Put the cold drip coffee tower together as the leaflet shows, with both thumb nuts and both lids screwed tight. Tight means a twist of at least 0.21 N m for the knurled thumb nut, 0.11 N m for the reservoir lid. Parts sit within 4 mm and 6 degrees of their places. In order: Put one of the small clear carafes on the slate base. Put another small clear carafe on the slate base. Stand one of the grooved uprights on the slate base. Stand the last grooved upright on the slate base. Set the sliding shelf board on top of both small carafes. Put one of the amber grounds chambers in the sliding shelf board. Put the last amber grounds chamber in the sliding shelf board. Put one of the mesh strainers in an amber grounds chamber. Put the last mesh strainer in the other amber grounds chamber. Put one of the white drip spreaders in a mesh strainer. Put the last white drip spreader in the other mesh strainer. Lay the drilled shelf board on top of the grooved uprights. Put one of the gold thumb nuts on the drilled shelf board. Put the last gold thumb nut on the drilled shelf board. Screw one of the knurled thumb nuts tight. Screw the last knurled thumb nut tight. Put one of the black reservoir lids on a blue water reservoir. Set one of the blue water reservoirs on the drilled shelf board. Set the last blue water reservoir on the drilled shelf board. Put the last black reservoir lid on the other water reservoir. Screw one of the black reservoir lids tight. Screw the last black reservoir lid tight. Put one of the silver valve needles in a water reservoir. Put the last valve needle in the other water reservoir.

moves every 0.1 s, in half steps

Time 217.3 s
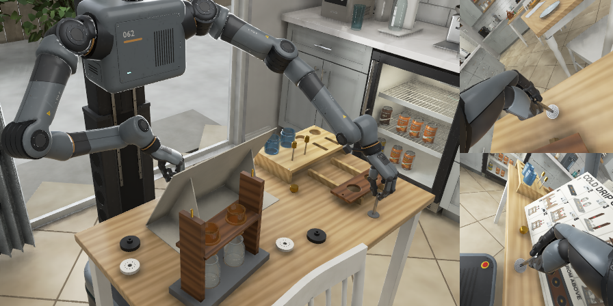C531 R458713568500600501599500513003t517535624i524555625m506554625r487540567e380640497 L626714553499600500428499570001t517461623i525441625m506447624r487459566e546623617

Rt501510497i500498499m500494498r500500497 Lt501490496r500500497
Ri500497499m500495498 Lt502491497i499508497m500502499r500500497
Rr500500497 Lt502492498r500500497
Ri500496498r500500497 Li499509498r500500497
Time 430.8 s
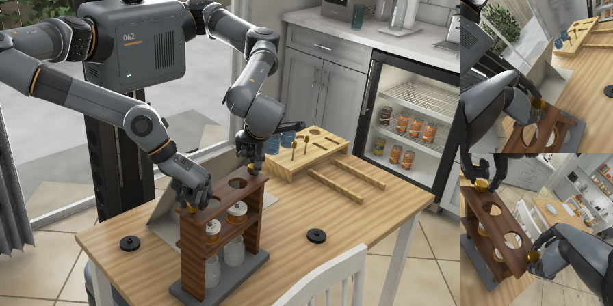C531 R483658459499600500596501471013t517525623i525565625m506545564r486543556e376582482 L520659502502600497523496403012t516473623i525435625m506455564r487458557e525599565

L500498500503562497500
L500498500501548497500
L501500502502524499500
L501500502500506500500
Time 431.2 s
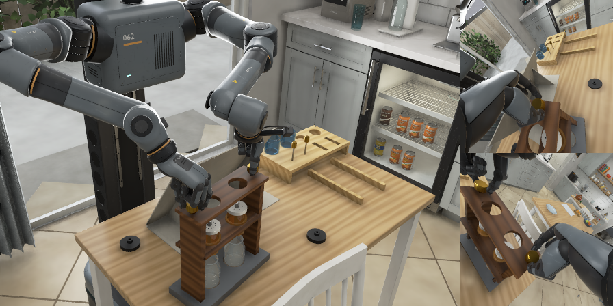C531 R483658458499600500596501471013t517525623i525565625m506545564r486543556e376582482 L519659502502600498496498400012t516474623i525435625m506455564r487458557e524595564

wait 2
Lt501493499i499508498r500499500
Lt501500500i500501500r500500501
Lt500501500i500499500r500501500
Lt500501500i500498500r500501500
Lt500502500i500498500
Lt500503500i500498500
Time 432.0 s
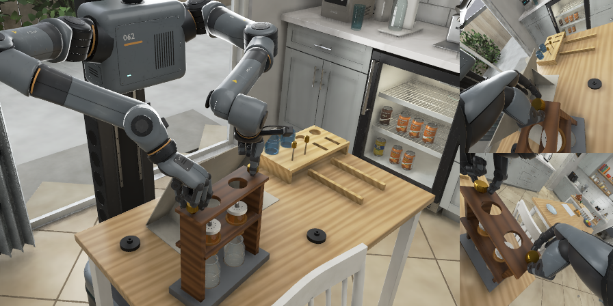C531 R483658459499600500596501471013t517525623i525565625m506545564r486543556e376582482 L519659502502600497496497400016t516477623i525432625m506455564r487459557e524595564

Li500498500
Li500498500m500501504r500500503
Lt501500500i500498500m500500506r500501505
Lt501500500m500500506r500501505
Lm500500506r500501506
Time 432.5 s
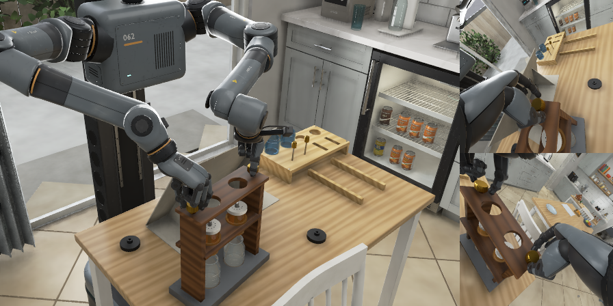C531 R483658459499600500596501471013t517525623i525565625m506545564r486543556e376582482 L519659502502600497496497400019t516478623i526430625m506456569r487460561e524595564

Lm500501505r500500505
hold
Lm500500502
Lr500500501
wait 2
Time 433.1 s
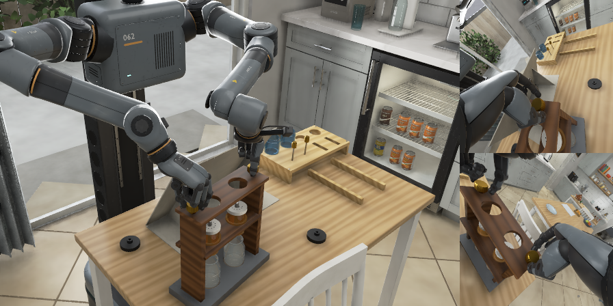C531 R483658459499600500596501471013t517525623i525565625m506545564r486543556e376582482 L519659502502600497496497400018t516478623i526429625m506456575r487460567e524595564

L500500500500486500500
L500500500499462503500
L500500500499444503500
L502500499498438501500
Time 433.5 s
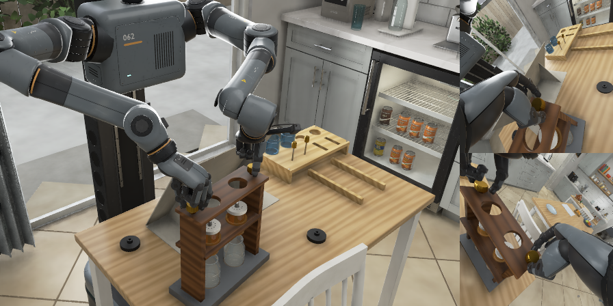C531 R483658459499600500596501471013t517525623i525565625m506545564r486543556e376582482 L519659502502600497520497402018t516478623i526429625m506456575r487460567e524597565

L500500500499438503500
L501500502499438503500
L500500500499438503500
L503500501499438503500
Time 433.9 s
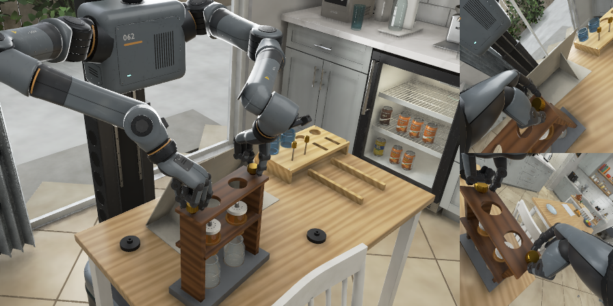C531 R483658459499600500596501471013t517525623i525565625m506545564r486543556e376582482 L520659502502600497562497422018t516478623i526429625m506456575r487460567e528599568

L500498500499440503500
L500500500499440503500
L501500502498438501500
L501500502496438501500
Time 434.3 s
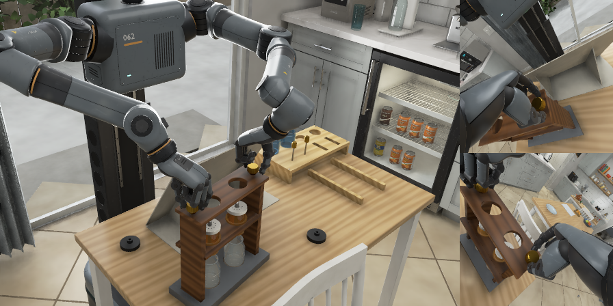C531 R483658458499600500596501471013t517525623i525565625m506545564r486543556e376582482 L520659502503600498591496458018t516478623i526429625m506456575r487460567e536600576

L501500502497438503500
L500498500499438503500
L500500500499438503500
L500500500497438503500
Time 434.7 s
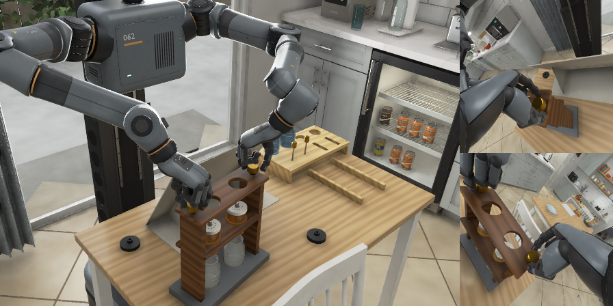C531 R483658459499600500596501471013t517525623i525565625m506545564r486543556e376582482 L520659502503600498600497503018t516478623i526429625m506456575r487460567e543602588

L501500502496438501500
L499500503498438501500
L499500503499454503500
L499500503499478503500
